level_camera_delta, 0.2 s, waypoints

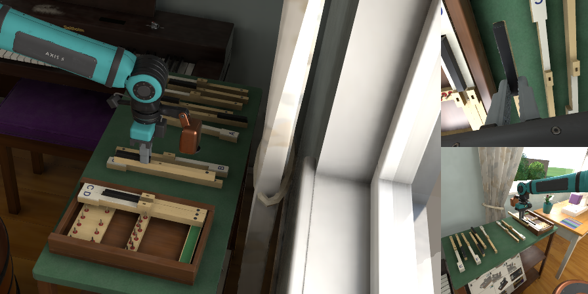R -88 1025 1153, 0 100 1, 18 -1 98, 11. Camera 1137, 6 65 76, 100 -9 0

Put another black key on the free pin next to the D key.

R487500437499502500489
